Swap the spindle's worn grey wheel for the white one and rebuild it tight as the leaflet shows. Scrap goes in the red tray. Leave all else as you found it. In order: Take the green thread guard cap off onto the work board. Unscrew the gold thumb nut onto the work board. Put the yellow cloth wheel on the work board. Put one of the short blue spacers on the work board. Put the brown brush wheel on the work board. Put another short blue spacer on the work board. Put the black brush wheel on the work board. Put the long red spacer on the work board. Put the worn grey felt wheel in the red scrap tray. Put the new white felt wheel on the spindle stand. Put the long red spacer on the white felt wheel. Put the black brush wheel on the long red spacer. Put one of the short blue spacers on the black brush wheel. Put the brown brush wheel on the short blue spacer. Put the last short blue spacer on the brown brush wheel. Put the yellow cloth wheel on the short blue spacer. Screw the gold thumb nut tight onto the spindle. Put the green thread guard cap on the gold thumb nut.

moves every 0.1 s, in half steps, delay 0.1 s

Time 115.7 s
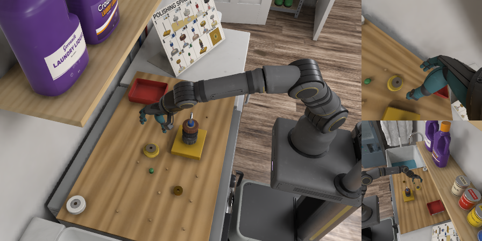C550 R483688398499600501413498549070t513498605i520581605m505581605e582629388

R619410541481426501500
R626436540480420503500
R616462534484426505500
R596484525485438506500
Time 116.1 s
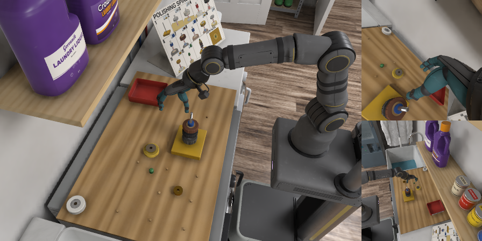C550 R500674404500600492401501514070t513498605i520581605m505581605e601616401

R570506518489458503500
R545522514
R525524509
hold
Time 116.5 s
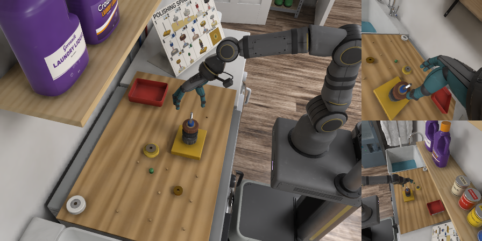C550 R511675407500599486400499492070t513498605i520581605m505581605e612614405

hold
R501502503500500500500
hold
hold
R503520499t500502500i500497500m500497500
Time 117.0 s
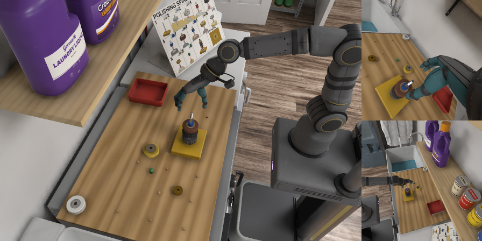C550 R512676407500599486400499491070t513498605i520581605m505581605e612613405

R504542497t500508500i500491500m500492500
R503574495t500511500i500488500m500488500
R502596496t500511500i500488500m500488500
R501594498t500509500i500495500m500495500
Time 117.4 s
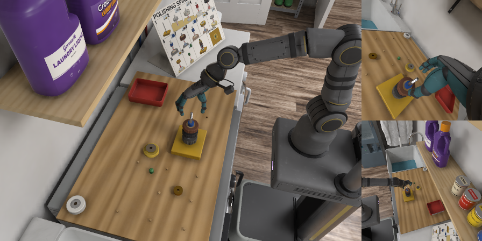C550 R513683407500599486400499491053t513506605i520571605m505572605e612614405

R500578500t500503500i500496500m500495500
R500550500t499503500
Rt500501500m500498500
Rt500507499i500496500m500496499
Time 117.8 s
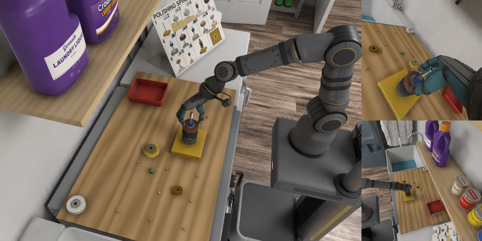C550 R513695406500599486400499491041t513512605i520566605m505566605e607615405

Rt500501500i500499500m500499500
R501502503t500507499i500496499m500496499
Rt500511498i499494499m500494499
Rt500508499i500496500
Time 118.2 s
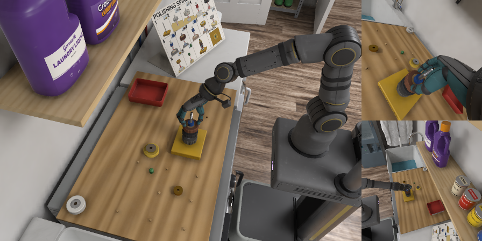C550 R513696406500599486400499491035t513515604i520563605m505564605e607615405

Rm500496500
Rt500510498i500498500m500495499
hold
hold
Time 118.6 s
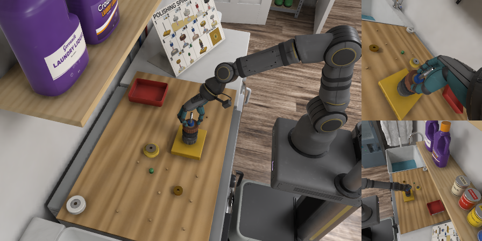C550 R513696406500599486400499491031t513516604i520559605m506561604e607615405

R496498503
R495484502
R495464502
R495432502
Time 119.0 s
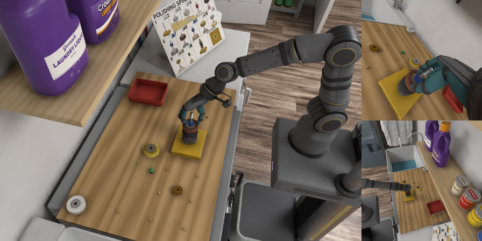C550 R513695407500599486400499491025t513520604i520558605m506558604e607615405

R499408502t501508499i500496500m500496500
R499404502i500495499
R499418502t499498502i500498501m500499502
R499446502t499497502i500498501m500498502
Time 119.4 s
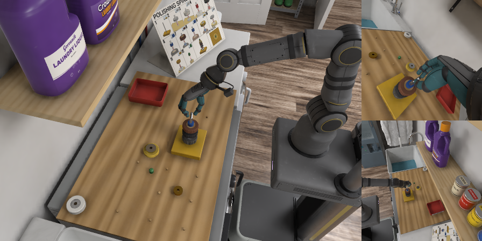C550 R512682407500599486400499491012t514529602i520554604m506554604e611614405

Rt499498502i500498501m500498501
Rt500501500i500499500m500499500
Rt500508498i500496499m500496499
Rt500501500i500499500m500499500
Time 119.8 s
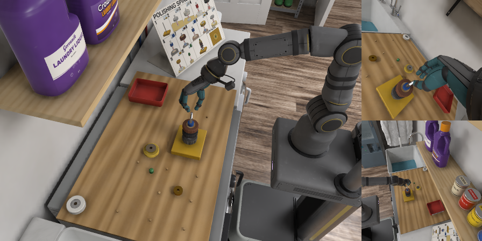C550 R512677407500599486400499491014t513527604i520553605m506553605e613613405

Rt500504499i500497499m500497499
R499504502t500504499i500497499
R499520502t500500499i500501500m500502500
R499542502t500489501i500510501m500509501
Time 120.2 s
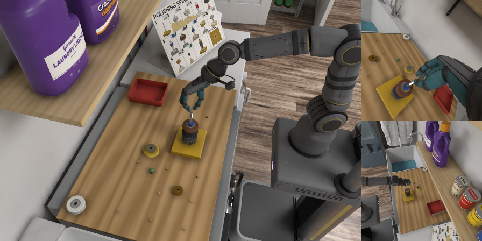C550 R512677407500599486400499491005t513532603i520549604m506550604e613613405

R499570502t500482502i500515501m500514501
R499588502i500513500
R501588503m500507500
R501572503t500496500
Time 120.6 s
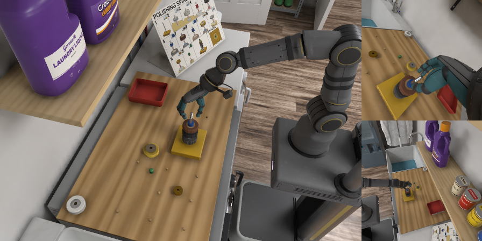C550 R512688407500599486400499491034t513516605i520563605m506563605e610614405

R501546503
hold
hold
hold
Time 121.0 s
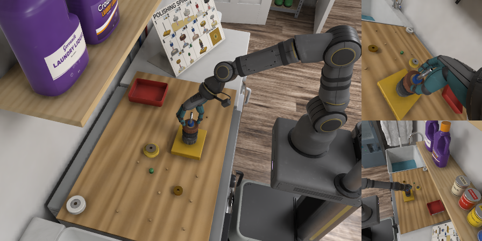C550 R512695407500599486400499491038t513514605i520565605m506565605e607615405

hold
Rt500504500i500498500m500497500
Rt500509500i500492500m500492500
Rt500513500i500489500m500488500
Rt500511500i500489500m500488500
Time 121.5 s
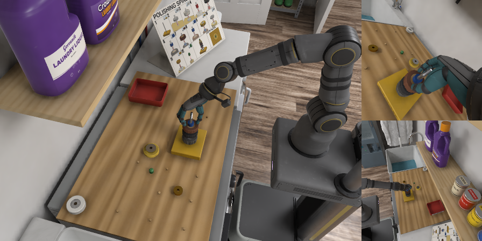C550 R512695407500599486400499491029t513519605i520561605m506560605e606615405

Rt500504500i500496500m500495500
Rt500498500i500496500m500499500
Rt500505498i500499499m499497498
Rt501512497i499497499m499495498
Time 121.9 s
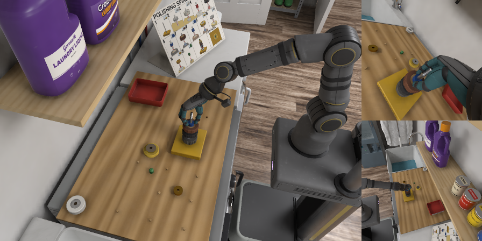C550 R512695407500599486400499491018t513523605i520554605m506554606e606615405

Rt501517495i499495498m499493497
Rt501515495
R500498500i499493498m500493497
R499484502
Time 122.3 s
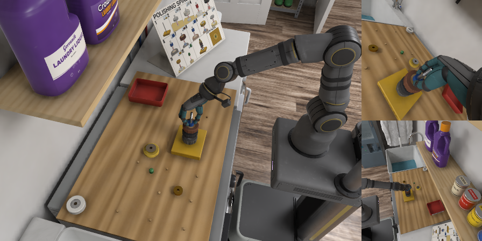C550 R513695407500599486400499491014t513527604i520554605m505553605e606615405

R499466502
R498434504
R498412504
R498408504
